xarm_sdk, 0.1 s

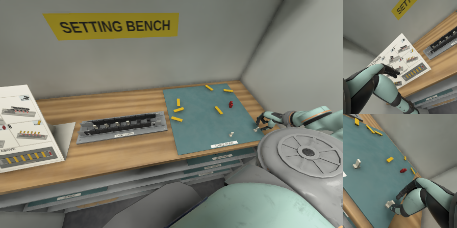R 183 -581 51, 0 0 -100, 98 -19 0, 7, tips 13 25 104, 13 53 105, 6 36 62. L 322 339 265, -1 0 -100, -100 -1 1, 81, tips 13 10 103, 18 -89 104, 3 -90 105. Base. Head -29 47. Camera 105 -39 540, 53 -33 -78, -48 -87 4
right.set_servo_cartesian([183.4, -581.2, 51.4, 179.9, 0.0, 79.0])
right.set_gripper_position(74)
right.move_thumb(12.6, 25.1, 104.5)
right.move_index(12.8, 53.3, 105.0)
right.move_middle(5.6, 36.2, 62.1)
left.set_servo_cartesian([321.9, 339.3, 264.8, 179.7, 0.2, -89.4])
left.set_gripper_position(850)
left.move_thumb(12.7, 10.3, 103.3)
left.move_index(17.8, -89.0, 104.3)
left.move_middle(3.5, -89.5, 105.2)
base.move(0.0, 0.0, 0.0)
head.move(-29.0, 47.1)

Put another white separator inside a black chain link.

right.set_servo_cartesian([184.0, -581.3, 41.1, 180.0, 0.1, 79.0])
right.move_thumb(12.7, 24.8, 104.5)
right.move_index(12.7, 53.6, 105.0)
right.move_middle(5.6, 36.1, 62.2)
left.set_servo_cartesian([321.9, 339.4, 264.8, 179.6, 0.2, -89.4])
